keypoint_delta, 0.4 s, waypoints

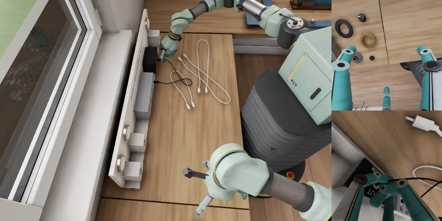R -52 931 889, -39 91 -18, 38 -2 -92, 7, tips 0 -5 137, -18 -10 95, 0 9 143. L 121 699 137, 0 100 0, -29 0 96, 142, tips 0 82 147, 71 -41 147, -71 -41 147. Base. Camera 1690, -4 86 51, 100 4 0

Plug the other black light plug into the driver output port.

R495500495500499495497500504t500503499i500500500m509489491 L499501500500499500500499500 B500500500
